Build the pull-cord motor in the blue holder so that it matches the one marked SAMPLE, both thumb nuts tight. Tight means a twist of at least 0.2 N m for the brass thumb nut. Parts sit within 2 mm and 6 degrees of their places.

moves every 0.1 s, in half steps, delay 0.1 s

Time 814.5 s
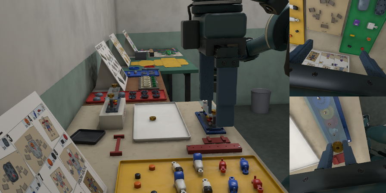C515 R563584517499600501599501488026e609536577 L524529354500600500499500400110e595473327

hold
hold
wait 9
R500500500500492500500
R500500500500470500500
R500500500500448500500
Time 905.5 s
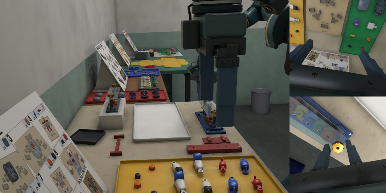C515 R562584563500600500416501554036e626494579 L524529354500600500499500400110e595472327

R500500500498394499500
R500498500500396500500
R500500500500396500500
R500500500500396500500
R500500500500396500500
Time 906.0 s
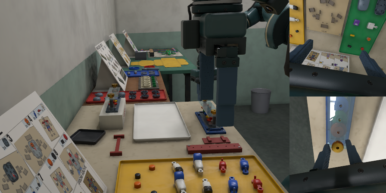C515 R561584563501600500408501460036e626495579 L524529354500600500499500400110e595473327

R500500500500394500500
R500500500500394500500
R500500500500402500500
R502500501500440500500
R500500500500478500500
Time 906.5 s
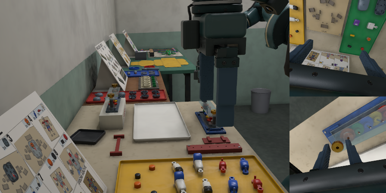C515 R561584562501600500481501402036e626494579 L524529354500600500499500400110e595473327

R500500500
hold
R500500500500502500464
R500500500
R500500500500500500500
